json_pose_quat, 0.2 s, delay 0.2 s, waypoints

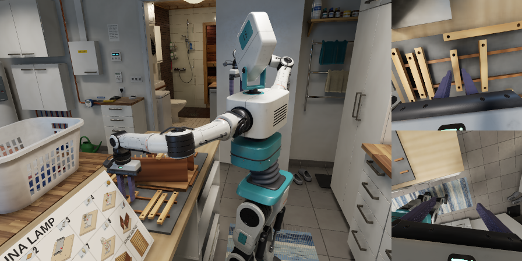R 349 -368 322, 0 0 -100, 0 -100 0, 128. L 360 562 49, 0 0 -100, 92 39 0, 31. Base. Camera -419 1098 647, 57 -75 -33, -80 -60 -3
{"right": {"position": [0.349, -0.368, 0.322], "rotation": [0.001, -1.000, 0.000, 0.000], "gripper": 0.128}, "left": {"position": [0.360, 0.562, 0.049], "rotation": [0.001, -0.554, -0.833, -0.001], "gripper": 0.031}, "base": [0.000, 0.000, 0.000]}

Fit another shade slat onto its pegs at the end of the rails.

{"left": {"position": [0.360, 0.562, 0.040], "rotation": [0.001, -0.554, -0.832, 0.001], "gripper": 0.032}}
